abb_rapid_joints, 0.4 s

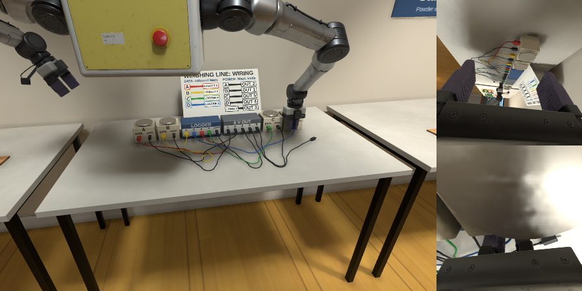R joints 54 66 -99 75 85 -47 2, 419 -541 779, -1 0 -100, 18 -98 0, 17. L joints 39 111 -76 139 104 -38 -66, 223 384 1029, 8 -46 -88, 99 17 0, 94. Torso joints 432. Base. Camera -706 -210 1270, 88 3 -47, 2 -100 -2
T_ROB_R: MoveAbsJ [54.1,65.5,-98.7,75.0,85.0,-46.8,2.3], vmax, fine, tool0;
T_ROB_R: g_MoveTo 16.7;
T_ROB_L: MoveAbsJ [38.7,110.8,-76.1,139.4,104.3,-38.2,-66.1], vmax, fine, tool0;
T_ROB_L: g_MoveTo 94.0;
Set_torso [432.2];
Set_base [0.0,0.0,0.0];

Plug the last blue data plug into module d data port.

T_ROB_R: MoveAbsJ [54.4,64.6,-98.3,73.8,85.4,-47.4,1.8], vmax, fine, tool0;
T_ROB_R: g_MoveTo 0.0;
T_ROB_L: MoveAbsJ [38.7,110.7,-76.0,139.3,104.3,-38.3,-66.0], vmax, fine, tool0;
